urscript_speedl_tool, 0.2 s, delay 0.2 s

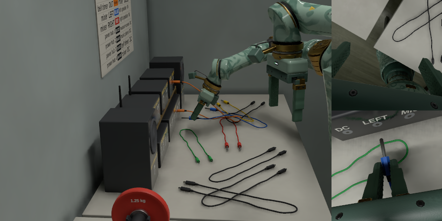R 88 549 1678, -49 87 7, 14 0 99, 12. L 261 320 1010, 0 100 0, -20 0 98, 110. Base. Camera 622, -1 30 95, 100 4 0

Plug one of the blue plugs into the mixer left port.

speedl(in_tool([0.003, 0.000, 0.012, -0.03, -0.01, -0.02]), a=5) # right
rq_move(255) # right
speedl(in_tool([0.000, 0.000, 0.000, 0.00, 0.00, 0.00]), a=5) # left
rq_move(0) # left
set_base([0.000, 0.000, 0.00])
